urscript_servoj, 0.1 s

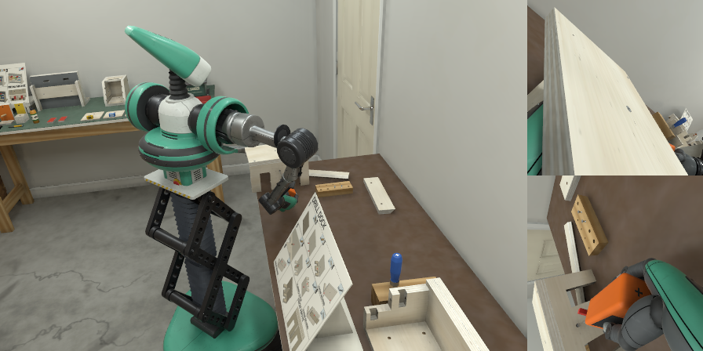R joints 42 96 -122 132 -84 -52 -89, 251 -269 93, 73 68 3, 47 -47 -75, 35, tips 10 23 123, 24 72 125, 8 75 125, -10 43 56, -22 41 51. L joints 35 10 -50 55 129 -66 -18, 400 -116 104, -70 -71 -2, -71 70 -1, 13, tips 15 -30 124, 23 -58 125, 4 -58 125, -12 -58 121, -27 -57 109. Torso joints 355. Base. Camera -924 -1190 971, 66 58 -48, 63 -78 -8
servoj([0.7291, 1.6782, -2.1307, 2.2966, -1.4722, -0.9048, -1.5591]) # right
rq_move(161) # right
set_thumb([0.010, 0.023, 0.123]) # right
set_index([0.024, 0.072, 0.125]) # right
set_middle([0.008, 0.075, 0.125]) # right
set_ring([-0.010, 0.043, 0.056]) # right
set_little([-0.022, 0.041, 0.051]) # right
servoj([0.6121, 0.1773, -0.8771, 0.9669, 2.2561, -1.1471, -0.3198]) # left
rq_move(221) # left
set_thumb([0.015, -0.030, 0.124]) # left
set_index([0.023, -0.058, 0.125]) # left
set_middle([0.004, -0.058, 0.125]) # left
set_ring([-0.012, -0.058, 0.121]) # left
set_little([-0.027, -0.057, 0.109]) # left
set_torso([0.355])
set_base([0.000, 0.000, 0.0000])

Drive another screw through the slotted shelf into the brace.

servoj([0.7361, 1.6712, -2.1222, 2.3092, -1.4519, -0.8935, -1.5754]) # right
rq_move(199) # right
set_thumb([0.018, 0.056, 0.112]) # right
set_index([0.022, 0.054, 0.121]) # right
set_middle([0.006, 0.057, 0.119]) # right
set_ring([-0.010, 0.042, 0.056]) # right
set_little([-0.021, 0.041, 0.052]) # right
servoj([0.6007, 0.1757, -0.8847, 0.9904, 2.2529, -1.1346, -0.3124]) # left
rq_move(255) # left
set_thumb([0.019, -0.068, 0.107]) # left
set_index([0.019, -0.037, 0.116]) # left
set_middle([0.005, -0.048, 0.120]) # left
set_ring([-0.012, -0.055, 0.120]) # left
set_little([-0.027, -0.055, 0.108]) # left
set_base([0.000, 0.000, -0.0006])
